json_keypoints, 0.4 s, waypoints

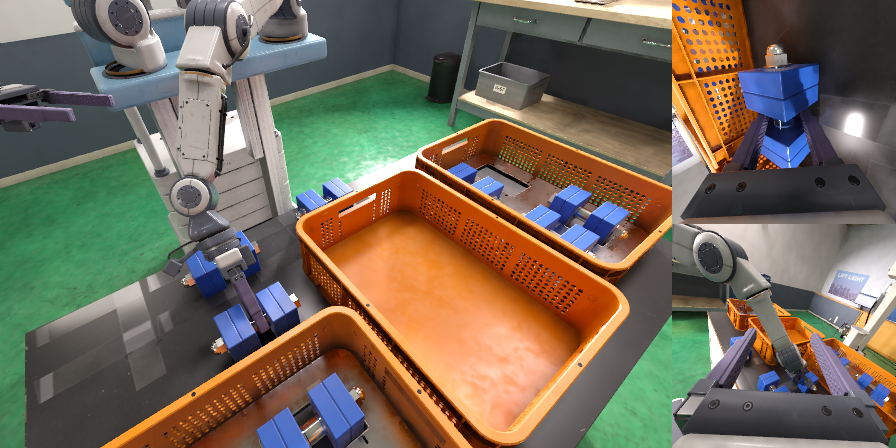R 529 -294 356, 62 78 -7, 78 -60 18, 80. L 818 -210 37, 66 0 -75, -75 0 -66, 46. Camera 1148 -256 551, -60 41 -69, 58 81 -3
{"right": {"points": [454.8, -387.7, 364.2, 490.0, -263.8, 346.8, 568.0, -323.8, 364.7]}, "left": {"points": [739.0, -210.4, 127.1, 792.8, -210.0, 14.9, 842.6, -209.9, 58.2]}}

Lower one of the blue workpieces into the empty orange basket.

{"right": {"points": [454.7, -387.6, 364.3, 489.9, -263.7, 347.0, 567.9, -323.7, 364.8]}, "left": {"points": [739.1, -210.4, 126.9, 807.0, -210.1, 26.9, 828.8, -210.1, 45.9]}}
